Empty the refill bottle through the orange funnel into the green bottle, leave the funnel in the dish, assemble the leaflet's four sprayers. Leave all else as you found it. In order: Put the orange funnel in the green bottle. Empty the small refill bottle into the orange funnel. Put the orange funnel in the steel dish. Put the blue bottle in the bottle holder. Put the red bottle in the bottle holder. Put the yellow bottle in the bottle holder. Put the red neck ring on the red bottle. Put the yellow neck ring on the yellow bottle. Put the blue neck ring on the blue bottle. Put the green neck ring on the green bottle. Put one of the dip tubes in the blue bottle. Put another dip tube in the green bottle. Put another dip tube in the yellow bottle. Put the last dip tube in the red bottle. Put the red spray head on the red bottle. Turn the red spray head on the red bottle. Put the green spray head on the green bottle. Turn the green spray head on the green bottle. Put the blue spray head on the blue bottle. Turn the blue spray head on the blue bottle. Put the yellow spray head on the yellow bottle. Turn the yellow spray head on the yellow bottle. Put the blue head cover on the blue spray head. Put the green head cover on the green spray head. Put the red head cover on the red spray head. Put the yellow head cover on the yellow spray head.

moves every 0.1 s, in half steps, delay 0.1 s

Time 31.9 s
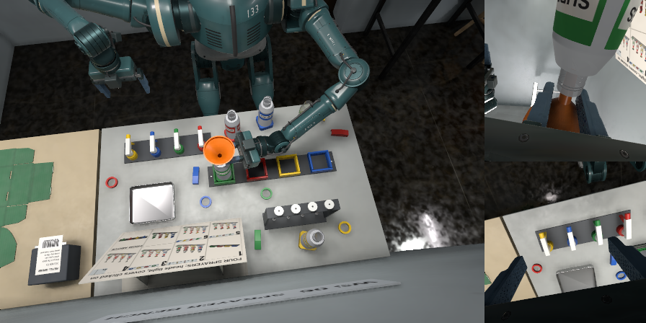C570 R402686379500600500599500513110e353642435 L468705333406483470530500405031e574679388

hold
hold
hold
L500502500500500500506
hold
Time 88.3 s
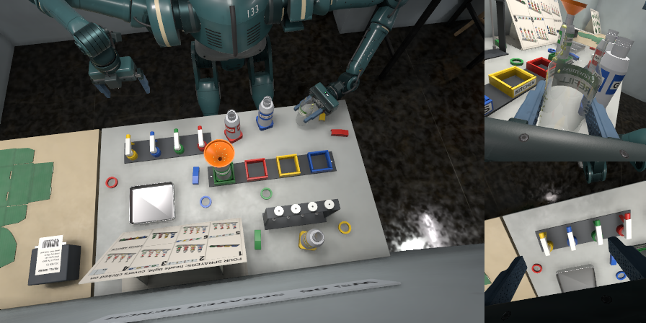C570 R402686379500600500599500513110e353642435 L542730383417514445445500583049e615675465

L500526500
L500516500
hold
hold
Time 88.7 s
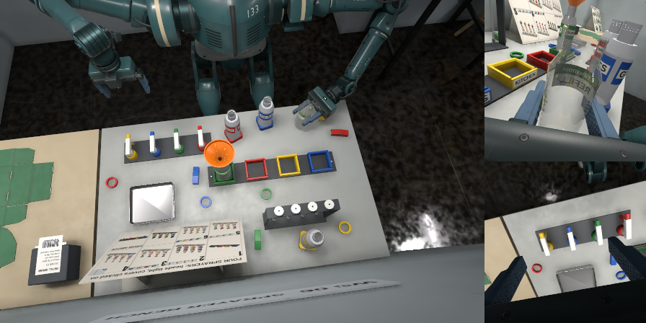C570 R402686379500600500599500513110e353642435 L542735382418514445445500583049e615678462

hold
L500500500
L500502500
L500504500
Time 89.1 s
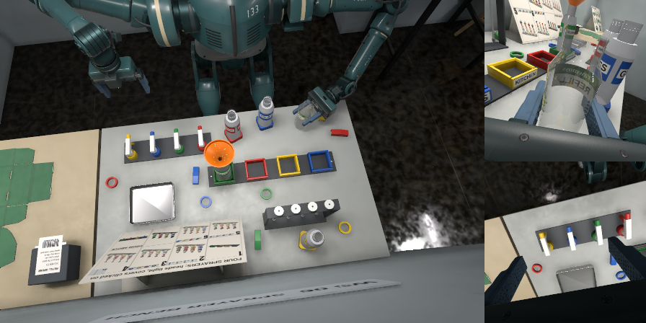C570 R402686379500600500599500513110e353642435 L542735382418514445445500583049e615678461

L500506500
L500506500
L500506500
L500506500
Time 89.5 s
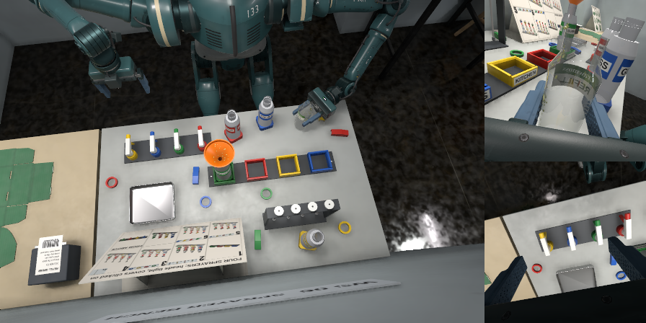C570 R402686379500600500599500513110e353642435 L542737382418514445445500583049e615678461

L500506500e499498490
L500506500
L500506500
L500506500
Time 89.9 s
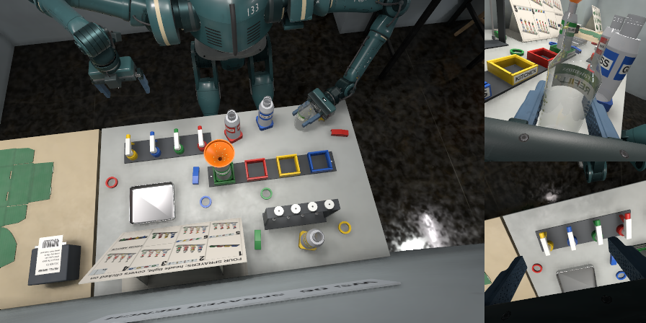C570 R402686379500600500599500513110e353642435 L542738382417514445445500583049e615678459

L500500500
hold
hold
hold
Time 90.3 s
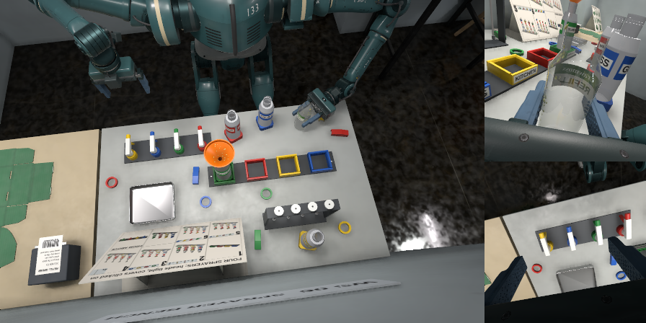C570 R402687379500600500599500513110e353642435 L542738382418514445445500583049e615678459

hold
hold
L500500500500500500540
L500500500500500500540
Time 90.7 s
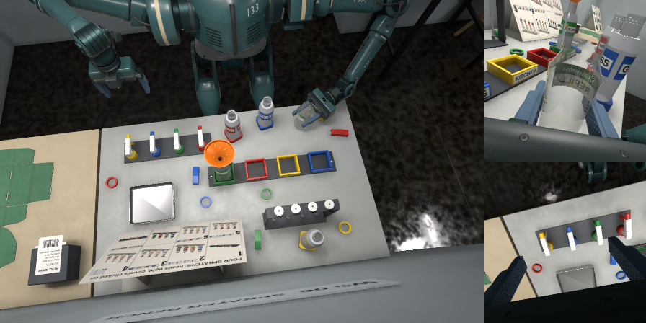C570 R402686379500600500599500513110e353642435 L542738382418514445445500583049e615678459

L500500500500500500540
L500500500500500500535
hold
hold
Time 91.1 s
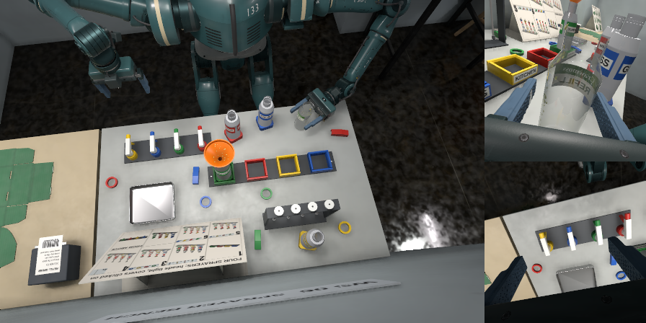C570 R402686379500600500599500513110e353642435 L542738382418514445445500583080e615678459

hold
hold
hold
hold
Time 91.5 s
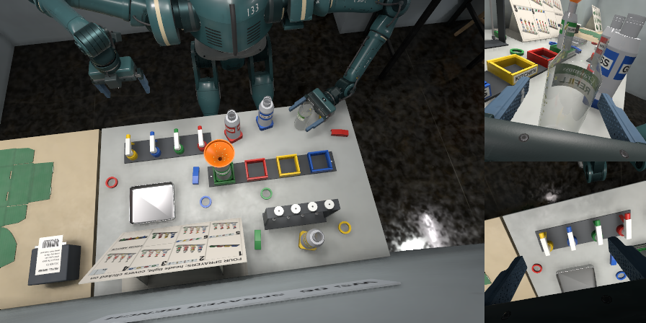C570 R402686379500600500599500513110e353642435 L542738382418514445445500583092e615678459

R500498500 L500498500
R500488500e500488500 L500488500e500488500
R500474500e500472500 L500474500e500472500
R500458500e500458500 L500458500e500460500
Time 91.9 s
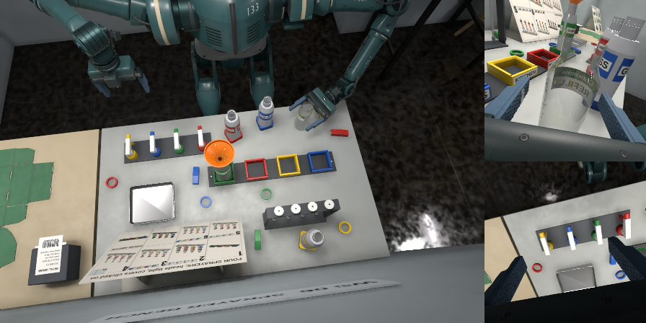C570 R402685379500600500599500513110e353641435 L542736382418514445445500583092e615677459

R500448500e502452500 L500448500e499452504
R500446500e502452500 L500446500e499452506
R500454500e500456500 L500454500e500456502
R500458500e500456500 L500458500e500456500
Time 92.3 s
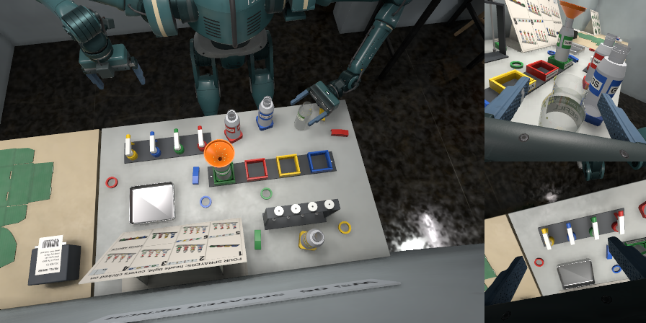C570 R402674379500600500599500513110e353631435 L541725382418514445445500583092e615668460

R500458500e500456500 L500456500e500456500
R500458500e500456500 L500458500e500456500
R500462500e498460500 L500464500e501460496
R500474500e496470498 L500474500e499468492
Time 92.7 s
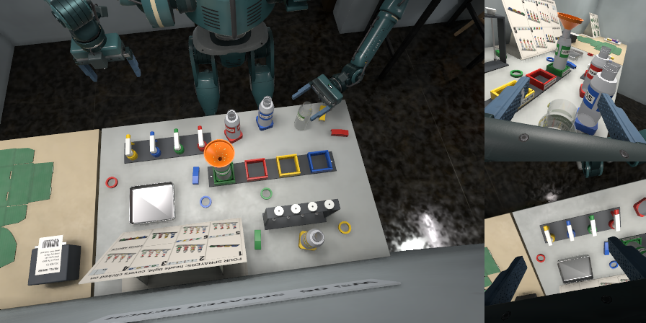C570 R402665379500600500599500513110e353622435 L541716383418514445445500583092e615659460

hold
hold
hold
hold
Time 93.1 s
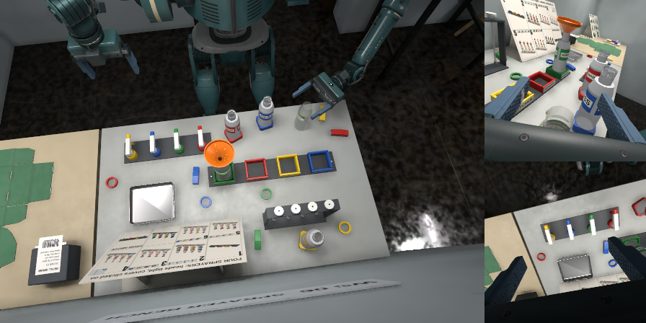C570 R402663379500600500599500513110e353618435 L541714383418514445445499583092e615655459

hold
hold
R498500498500502498500
R499504494499508494500
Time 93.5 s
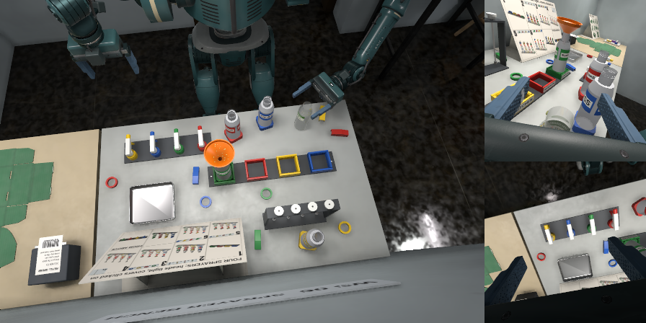C570 R402663379500600500599500512110e353618435 L541714383418514445445500583092e615655459

R497508490499516490500 L500500500
R498510486500524486500
R499512480499530480500e488534502
R501516474499536476500
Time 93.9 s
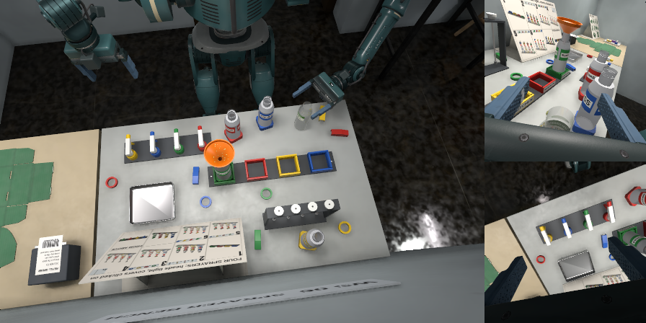C570 R402664377509600499600491499110e351623435 L541714383418514445445500583092e615655459

R504522470504542472500e487556494
R509528463508544469500e488568484
R518530458510546467500e489574476
R528532453513546465500e494574469
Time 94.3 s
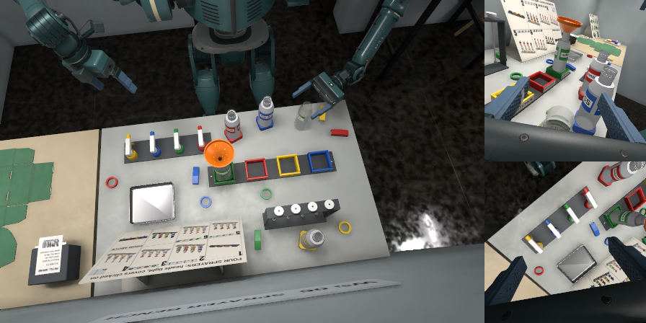C570 R403670370529596497590471468110e348634433 L541714383418514445445500583092e615655460

R539536449517546466500
R549538446522544467500e507572446
R562536443526540469500e516562438
R576534441530536474500e523552428
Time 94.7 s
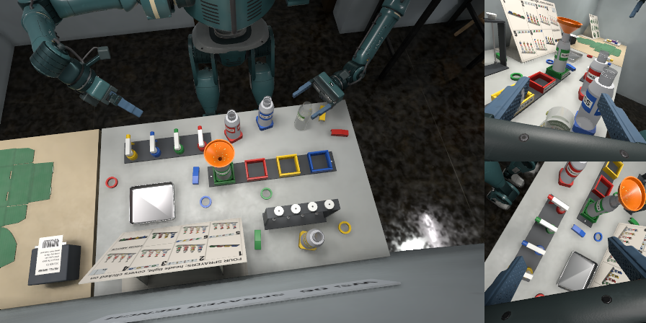C570 R412677359551586496566459437110e348650425 L541714383418514445445500583092e615655459

R586532445531534480500e532544422
R593528448532530486500e539532418
R599524454532526490500e545518417
R600522459529524496500e549506420
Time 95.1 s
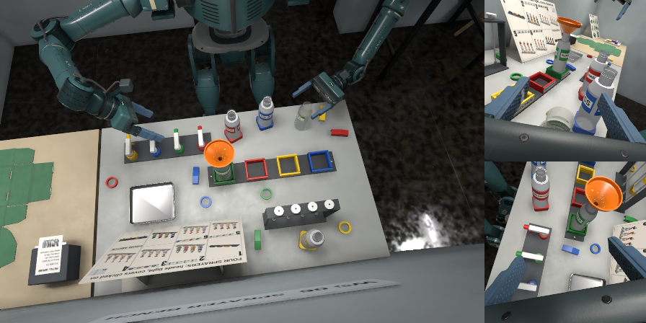C570 R431684347562578503543469415110e355660408 L541714383418514445445500583092e615654459

R597518464526522501500e550496424
R591516469523520507500e551486430
R582514474519520511500e553478436
R572512477515520512500e549472446
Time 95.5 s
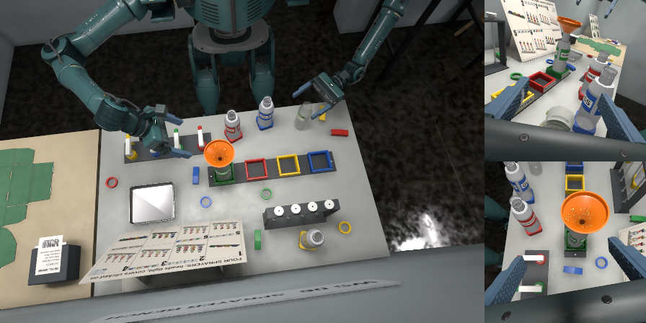C570 R451688340561579508529487405110e366659391 L541714382418514445445500583092e615655459

R561512482512518514500e546472454
R550508484508514513500e541468461
R540506487506512513500
R530504488503512510500e529474478 Le502500500
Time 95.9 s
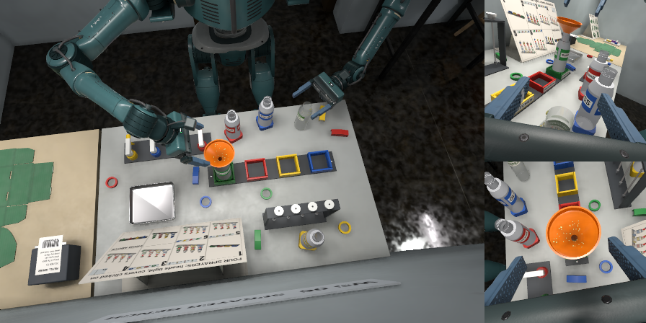C570 R464690336554584508519498402110e376653381 L541714383418514445445500583092e615654459

R519506490501510508500
R511502495501506506500
R506500499
hold
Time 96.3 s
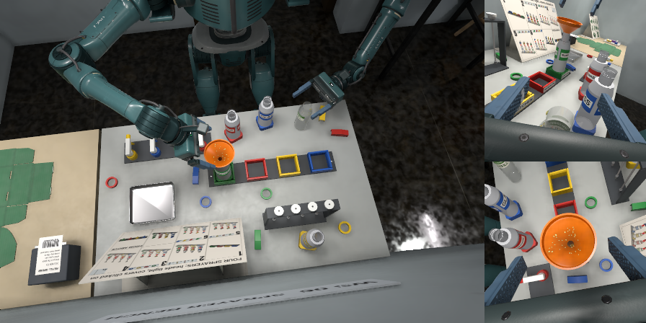C570 R468691335549587507513501401110e381650377 L541714383418514445445500583092e615654459

hold
hold
R500504500
R504508501
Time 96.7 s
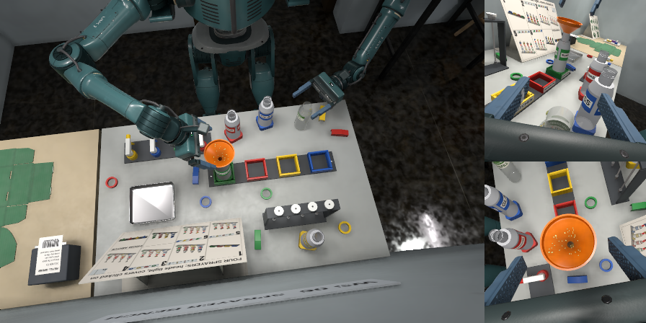C570 R468691335549587507513500401110e382649377 L541714383418514445445500583092e615654459

R508514499
R510520499
R512524500
R514526502
